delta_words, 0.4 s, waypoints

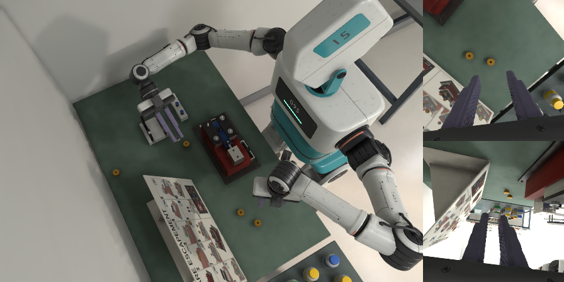R -138 1126 544, 51 44 -74, 82 0 57, 18. L 169 1070 285, -1 100 0, 99 0 -14, 45. Base. Camera 2118, -1 91 42, 100 1 0

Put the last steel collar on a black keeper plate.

R right 88 down 6 away 70 tipnear 1 ccw 9 tipright 1 close 18 L down 1 B500500500
